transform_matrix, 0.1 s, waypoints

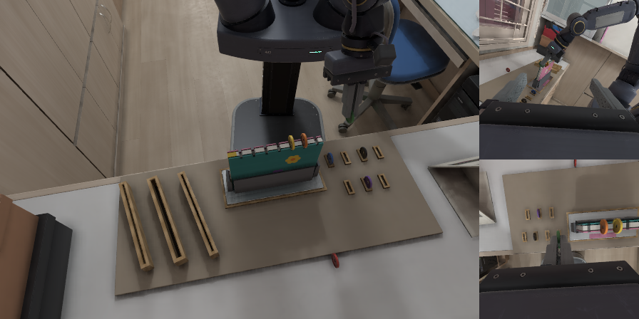R 489 80 226, 32 7 -94, 21 -98 0, 4. L 294 341 338, 48 -88 -7, -83 -47 31, 110. Camera 887 -114 684, -52 -5 -85, -3 100 -4
right matrix: 0.923 0.214 0.320 0.489 0.200 -0.977 0.075 0.080 0.329 -0.005 -0.944 0.226; gripper: 0.004
left matrix: 0.303 -0.826 0.475 0.294 0.089 -0.472 -0.877 0.341 0.949 0.308 -0.069 0.338; gripper: 0.110

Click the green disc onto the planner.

right matrix: 0.920 0.204 0.336 0.504 0.191 -0.979 0.072 0.052 0.344 -0.002 -0.939 0.224; gripper: 0.000
left matrix: 0.302 -0.826 0.475 0.294 0.088 -0.472 -0.877 0.341 0.949 0.307 -0.070 0.339
